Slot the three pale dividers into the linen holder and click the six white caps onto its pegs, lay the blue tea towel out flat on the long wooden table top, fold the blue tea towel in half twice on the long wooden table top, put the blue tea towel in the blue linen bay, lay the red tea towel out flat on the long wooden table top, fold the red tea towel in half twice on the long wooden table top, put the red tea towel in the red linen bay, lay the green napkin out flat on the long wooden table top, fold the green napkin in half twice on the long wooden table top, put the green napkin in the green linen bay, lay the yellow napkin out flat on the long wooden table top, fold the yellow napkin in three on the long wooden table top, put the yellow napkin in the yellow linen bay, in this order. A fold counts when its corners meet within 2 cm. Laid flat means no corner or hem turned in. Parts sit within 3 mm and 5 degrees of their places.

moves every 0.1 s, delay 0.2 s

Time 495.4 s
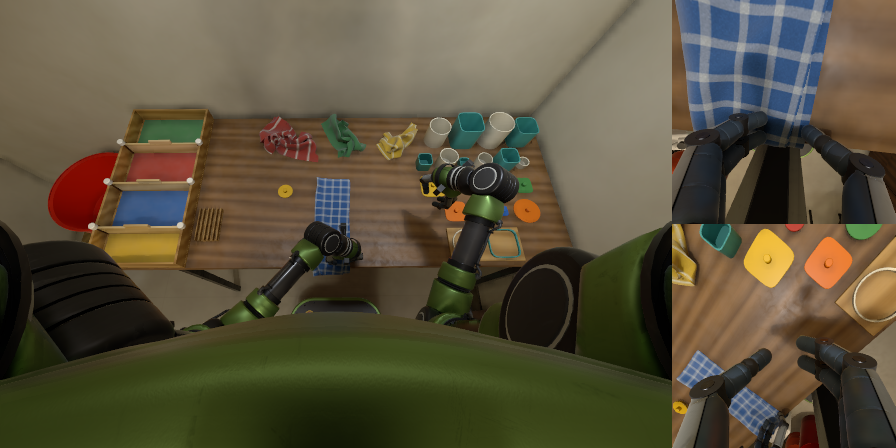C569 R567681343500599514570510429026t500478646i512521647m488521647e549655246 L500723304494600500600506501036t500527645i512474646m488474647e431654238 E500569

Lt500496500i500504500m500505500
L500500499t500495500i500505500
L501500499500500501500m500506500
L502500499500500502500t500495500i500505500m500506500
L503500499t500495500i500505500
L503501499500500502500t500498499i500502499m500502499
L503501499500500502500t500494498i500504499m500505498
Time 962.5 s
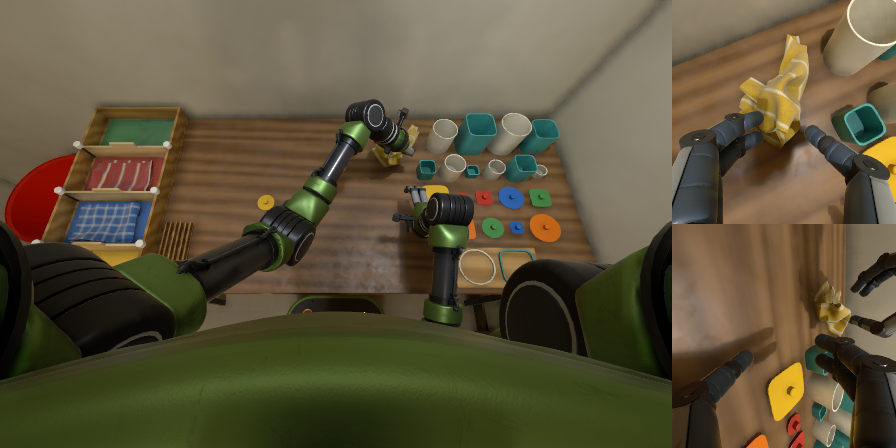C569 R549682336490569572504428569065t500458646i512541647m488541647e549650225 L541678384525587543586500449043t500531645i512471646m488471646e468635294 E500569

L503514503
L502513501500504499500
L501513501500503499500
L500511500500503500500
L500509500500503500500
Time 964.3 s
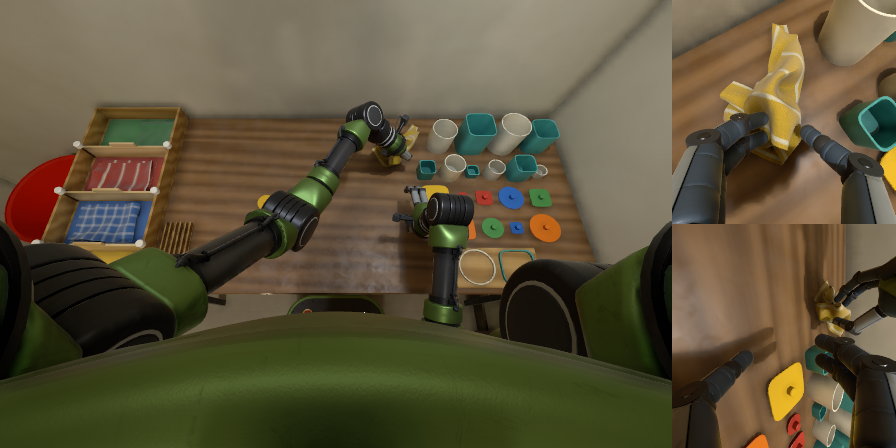C569 R549682336490569572504428569065t500458646i512541647m488541647e549650224 L543687387530587539579500439031t500525645i512476646m488476646e470630301 E500569

Lt500496500i500504500m500504500
Lt500496500i500504500m500504500
Lt500496500i500504500m500504500
Lt500496500i500504500m500504500
Lt500496500i500504500m500504500
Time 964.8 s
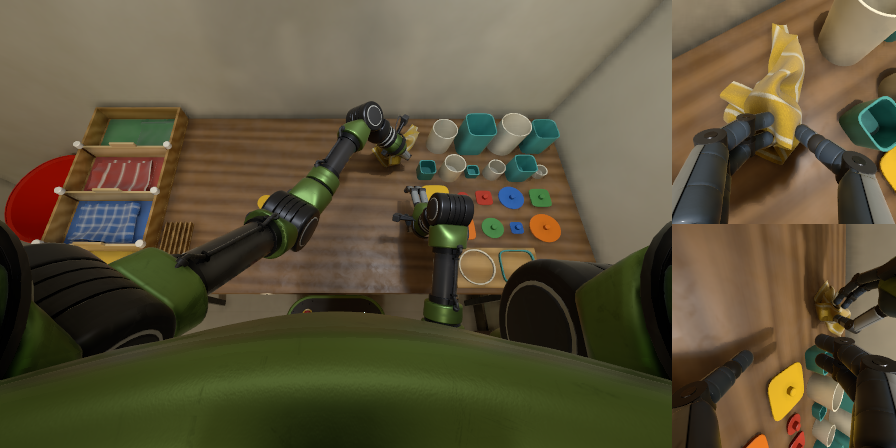C569 R549682336490569572504428569065t500458646i512541647m488541647e549650224 L543687387530587539579500439020t500519645i512482646m488482646e470630301 E500569

Lt500496500i500504500m500504500
Lt500496500i500504500m500504500
Lt500496500i500504500m500504500
Lt500496500i500504500m500504500
Lt500496500i500505500m500504500
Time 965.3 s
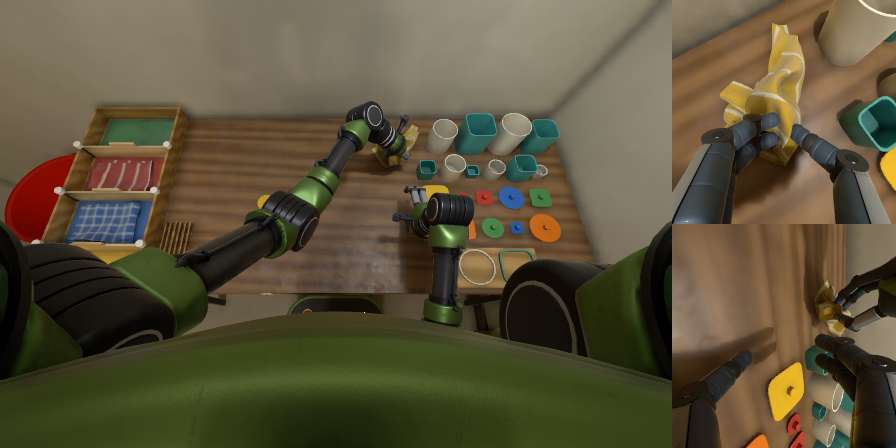C569 R549682336490569572504428569065t500458646i512541647m488541647e549650224 L543687387530587539579500439008t500513645i512487646m488488646e470630301 E500569

Lt500496500i500505500m500504500
Lt500496500i500505500m500504500
Lt500496500i500505500m500505500
Lt500495500i500506500m500505500
Lt500495500i500506500m500505500
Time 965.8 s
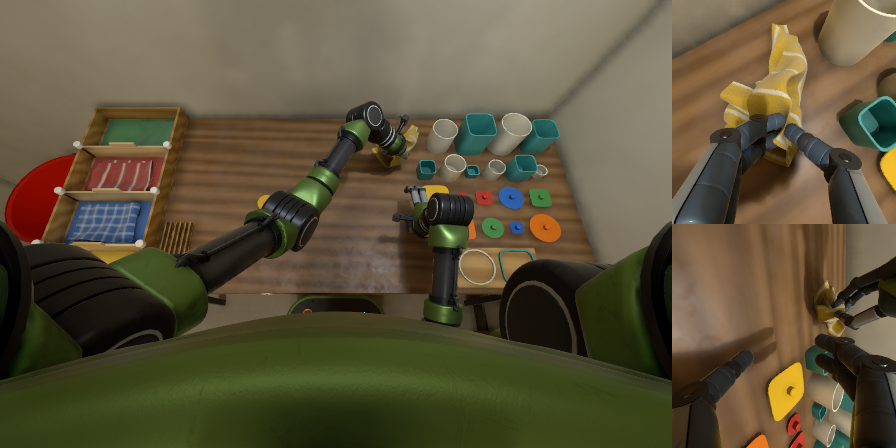C569 R549682336490569572504428569065t500458646i512541647m488541647e549650224 L543687387530587539579500439000t500508646i512493647m488492647e470630301 E500569

Lt500498499i500503499m500502499
Lt500493497i500507497m500506498
Lt500490496i500509496m500507497
hold
Lt500491496
Lm500507497
hold
Lt500489495i500510495m500509496
L498496498501500500500t500486493i500513494m500511495
L496492497501500501500
L494486496502500502500
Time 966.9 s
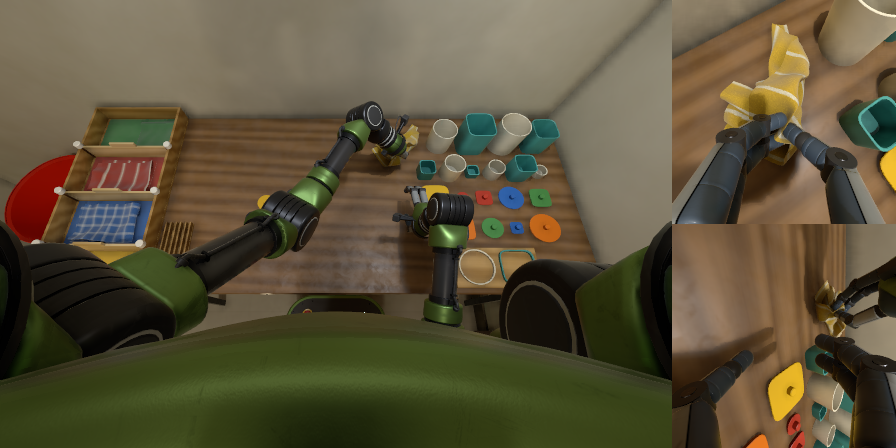C569 R549682336490569572504428569065t500458646i512541647m488541647e549650224 L543687387530587539579500439000t500507647i512494648m488495647e470630301 E500569

L492482495502500503500
L491480494503500503500
L489479494503500503500
L487478493503500503500
L483479491504500504500
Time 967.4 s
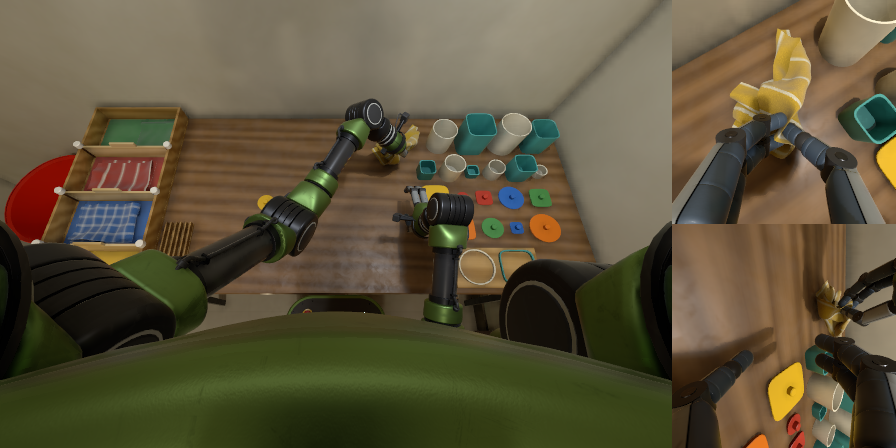C569 R549682336490569572504428569065t500458646i512541647m488541647e549650224 L541682386528587541579503439000t500507646i512495648m488496647e469632298 E500569

L479480489504500504500
L475481487505500504500
L473482486505500504500
L472482486505500505500
L472481487505500505500
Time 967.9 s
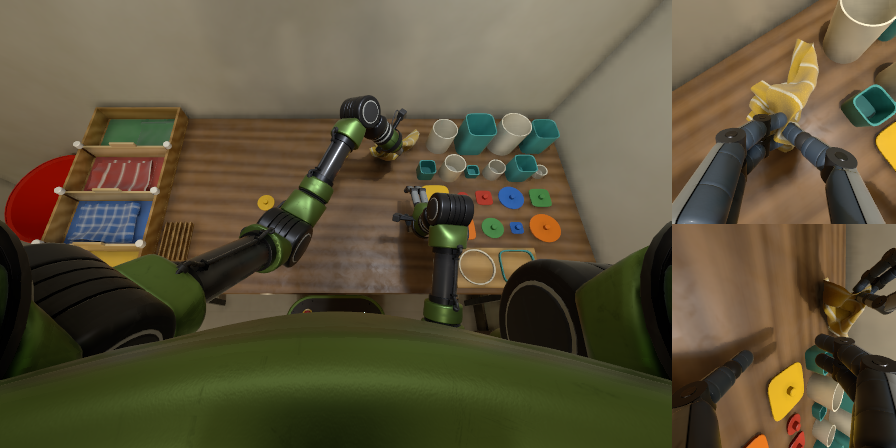C569 R549682336490569572504428569065t500458646i512541647m488541647e549650224 L535674383524586545579510439000t500507646i512495648m488496647e466636293 E500569

L474482488505500504500
L478485490504500503500
L484488492503500503500
L490492495502500502500
hold
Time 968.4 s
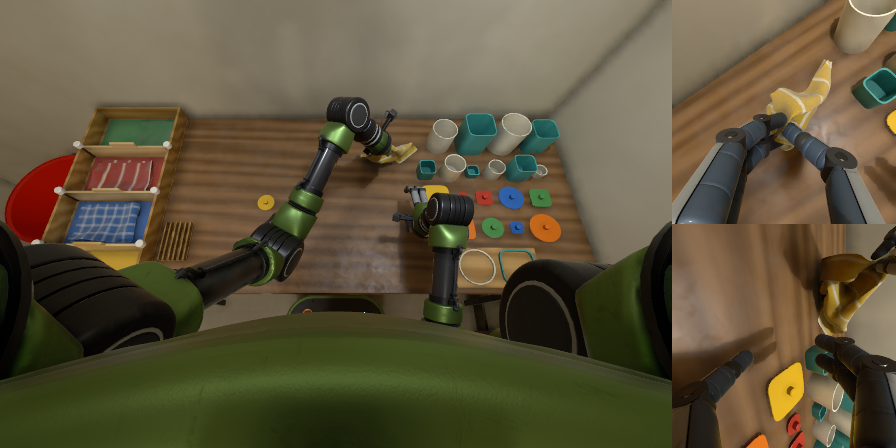C569 R549682336490569572504428569065t500458646i512541647m488541647e549650225 L525668378520584551578518440000t500507646i512495648m488496647e461641287 E500569

hold
hold
hold
hold
hold
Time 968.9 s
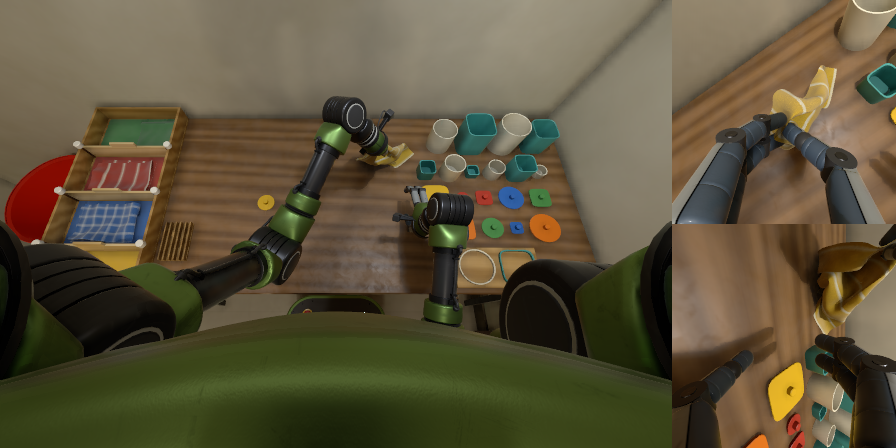C569 R549682336490569572504428569065t500458646i512541647m488541647e549650225 L522666377518583552577521440000t500507646i512495648m488496647e460642285 E500569

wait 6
R500496499e500496500 L500495499e500496500
R500489499e500490500 L500489499e500490500
R500481499e500482500 L500481499e500482500
R499474499e500476501 L499474499e500476501
R499467499e500473502 L499467499e501472501
R499465499e500472502 L499465499e501470502
R499466499e500471502 L499466499e500470501
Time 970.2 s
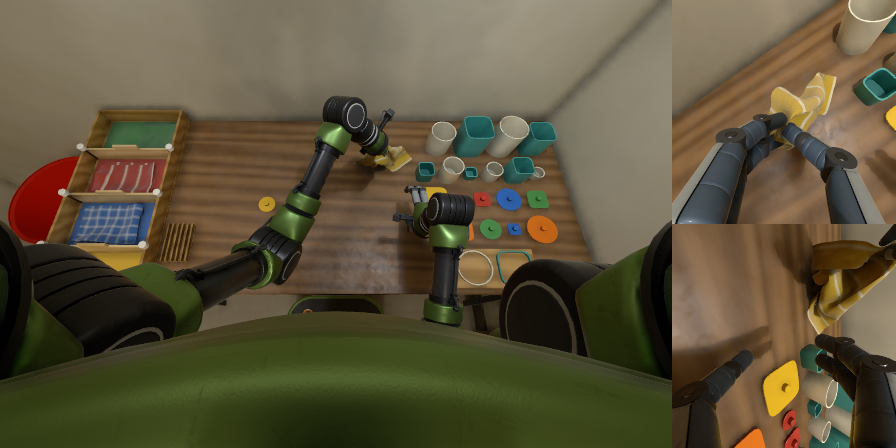C569 R554677339491569572504428569065t500458646i512541647m488541647e553645227 L528661380519583552577521440000t500507646i512495648m488496647e465637289 E500569

R500469500e500471501 L499469499e500470501
R500470500e500471501 L500470499e500470500
R500470499e500471501 L500470499e500470500
R499470499e500471500 L500470499e500471500
R499470499e500471500 L499470499e500471500
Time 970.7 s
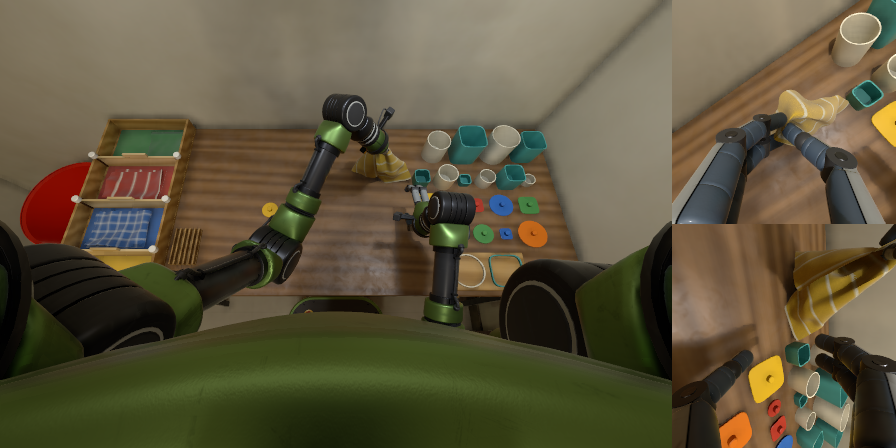C568 R555678339490569572504428569065t500458646i512541647m488541647e554648227 L528662380518583552577521440000t500507646i512495648m488496647e466639288 E500569

R499471499e500471500 L499470499e500471500
R499470499e500471500 L499470499e500471500
R499470499e500471500 L499470499e500471500
R499471499e500471500 L499471499e500471500
R500471499e500471500 L499471499e500471500
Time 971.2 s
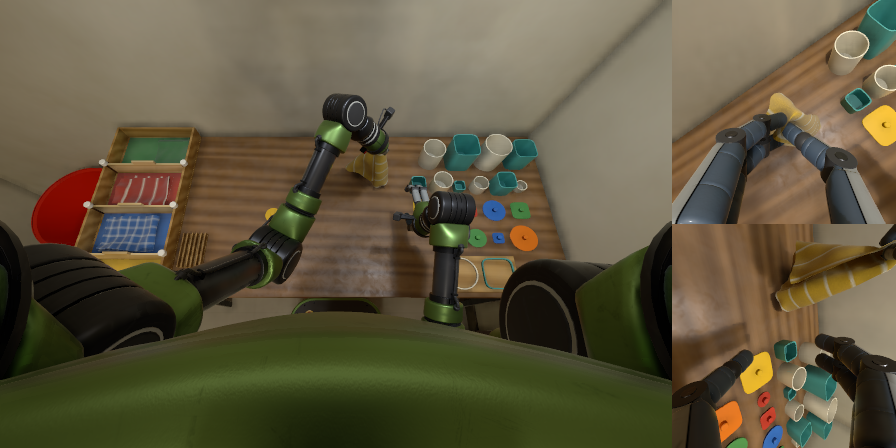C569 R557682339491569572505428569065t500458646i512541647m488541647e555651228 L531665381519583552576521439000t500507646i512495648m488496647e468643290 E500569

R500473499e500471500 L499472499e500471500
R500476499e500471499 L500477499e499472499
R499483499 L500483499
hold
hold
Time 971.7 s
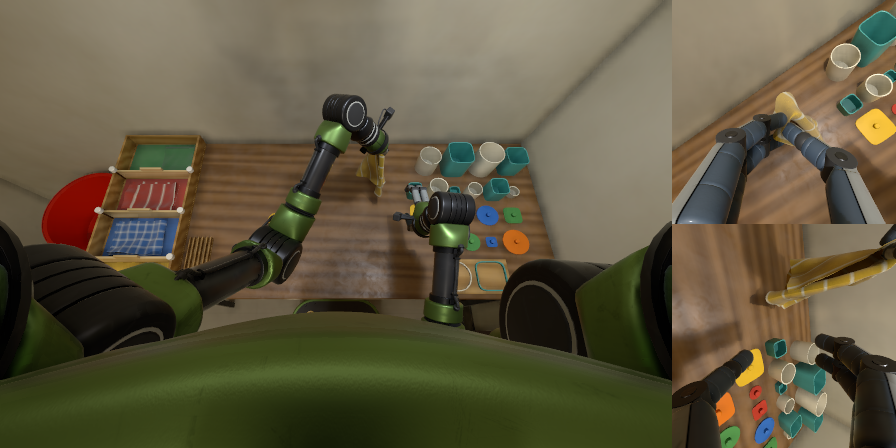C568 R560678341491569572505428569065t500458646i512541647m488541647e558647230 L534661382519583552577521439000t500507646i512495648m488496647e471638292 E500569

hold
L499498499
hold
hold
hold
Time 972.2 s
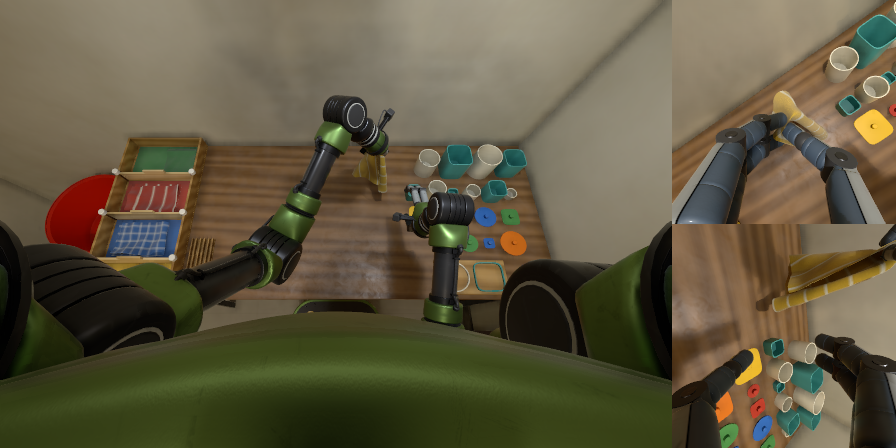C569 R553681337491569572504428569065t500458646i512541647m488541647e552650225 L527665378519583552577521440000t500507646i512495648m488496647e464642287 E500569

hold
hold
hold
hold
hold
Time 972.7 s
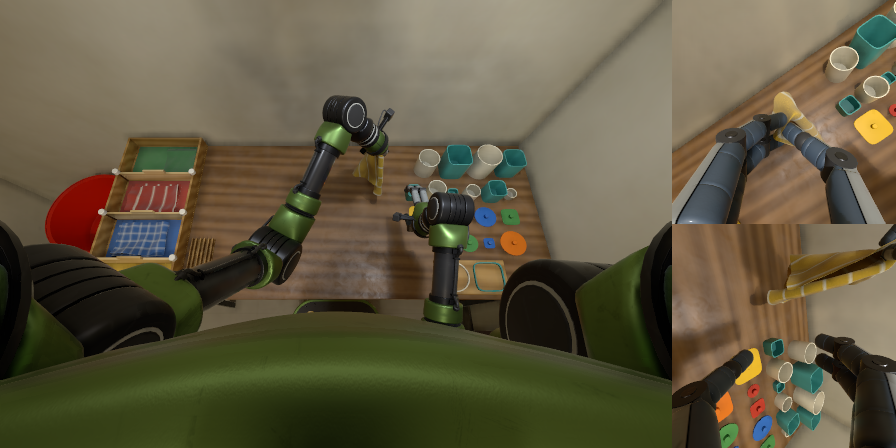C569 R553681337491569572504428569065t500458646i512541647m488541647e552650225 L527665378519583552577521440000t500507646i512495648m488496647e464642287 E500569

hold
hold
hold
hold
hold
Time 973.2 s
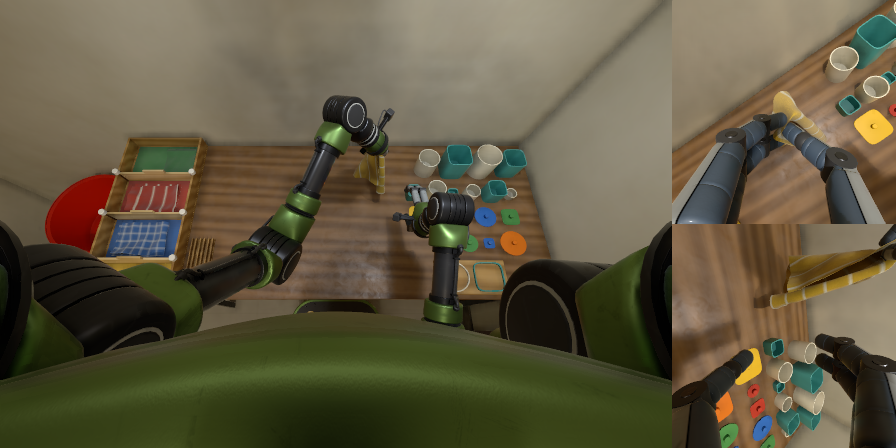C569 R553681337491569572504428569065t500458646i512541647m488541647e552650225 L527665378519583552577521440000t500507646i512495648m488496647e464642287 E500569

hold
hold
hold
hold
hold
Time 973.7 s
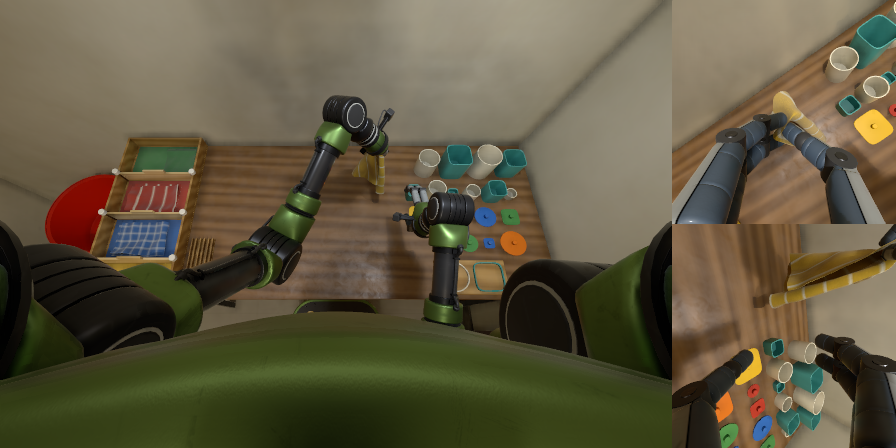C569 R553681337491569572504428569065t500458646i512541647m488541647e552650225 L527665378519583552577521440000t500507646i512495648m488496647e464642287 E500569

hold
hold
hold
hold
hold
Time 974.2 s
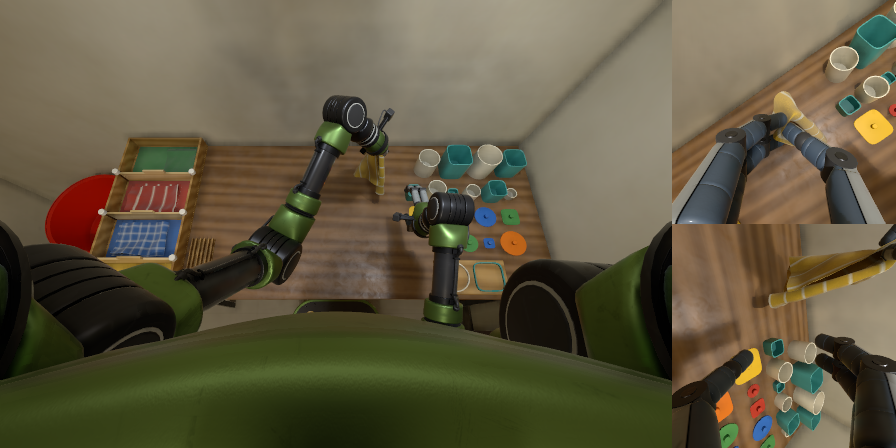C569 R553681337491569572504428569065t500458646i512541647m488541647e552650225 L527665378519583552577521440000t500507646i512495648m488496647e464642287 E500569

hold
hold
hold
hold
hold
